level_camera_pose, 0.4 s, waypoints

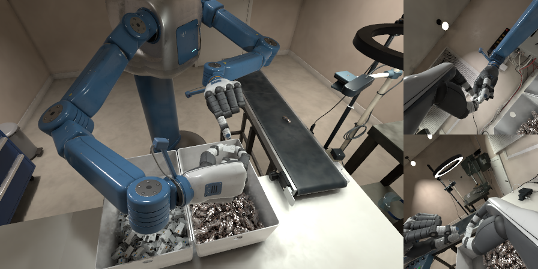R 72 441 380, 23 37 90, 97 -1 -25, 14, tips 21 40 176, 23 89 178, 9 61 94, -14 58 84, -30 58 76. L 67 417 432, 27 52 -81, 14 81 57, 8, tips 22 -45 176, 23 -84 179, 9 -64 89, -15 -61 79, -31 -59 72. Camera 745, -1 70 71, 100 2 0
R518610345523537590597499475014t500500500i500500500m500500500r500500500l500500500 L517604358527552419514581557008t500500500i500500500m500500500r500500500l500500500

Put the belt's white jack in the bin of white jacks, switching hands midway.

R500619334523561576596501471000t502518496i502484495m500502496r499501497l500501497 L514601366527553420514580558031t499516500i498482499m500502510r501503509l501503508
